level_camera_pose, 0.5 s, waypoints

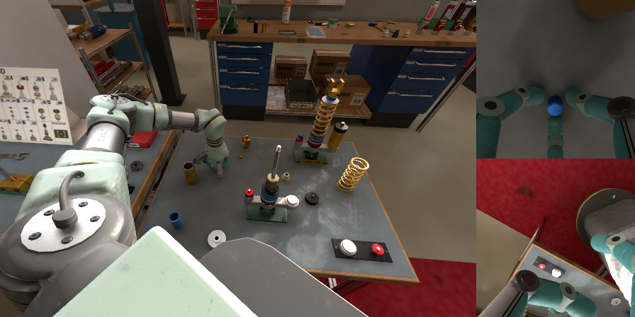R 491 240 -66, 0 100 0, -100 0 4, 71, tips 0 29 103, 44 25 147, -44 26 146. L -84 623 537, 0 100 0, -97 0 26, 28, tips 0 21 147, 20 -11 146, -19 -12 146. Base. Head 38 46. Camera 1369, 0 72 69, 100 0 0
R623560233500600500400500504071t500500500i500500500m500500500 L479656384500600500403500526028t500500500i500500500m500500500 B500500500 E500500

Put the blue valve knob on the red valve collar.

Ri501501500 L479656384500600500403500526012t500491500i493504500m507504500
